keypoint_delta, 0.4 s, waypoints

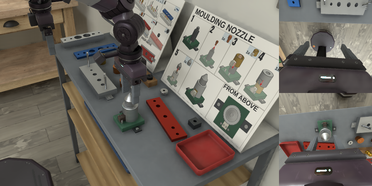R -23 500 654, 0 100 0, -49 0 87, 53. L -314 447 871, 0 100 0, 43 0 -90, 110. Base. Camera 611, 1 60 80, 100 -1 0

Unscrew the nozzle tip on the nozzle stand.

R500523500497500507505500494 L500500500500500500500500500
